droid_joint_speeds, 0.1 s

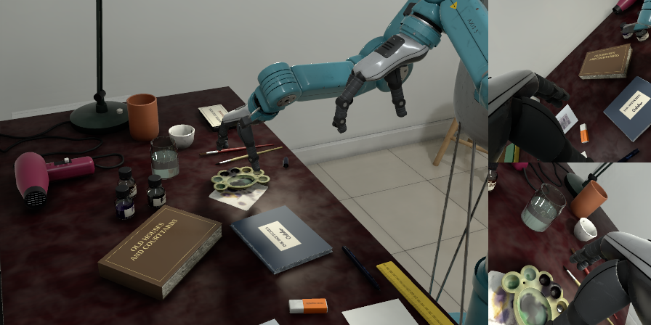R joints 31 12 -17 77 -20 -95 81, 525 -335 72, 0 -2 -100, 31 -95 2, 96, tips 15 -12 123, 21 106 124, 4 106 125. L joints 67 6 -71 116 28 -115 82, 409 -28 280, 0 0 -100, -100 0 0, 96, tips 15 12 123, 21 -106 124, 4 -106 125. Torso joints 356. Camera 924 713 698, -32 -81 -50, -93 37 0

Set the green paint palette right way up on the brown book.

[0.01, -0.05, -0.01, -0.34, -0.04, 0.29, 0.13, 0.00, 0.000, 0.000, 0.000, 0.000, 0.000, 0.000, 0.000, 0.000, 0.000, 0.00, 0.00, 0.00, 0.00, 0.00, 0.00, 0.00, 0.00, 0.000, 0.000, 0.000, 0.000, 0.000, 0.000, 0.000, 0.000, 0.000, 0.000]
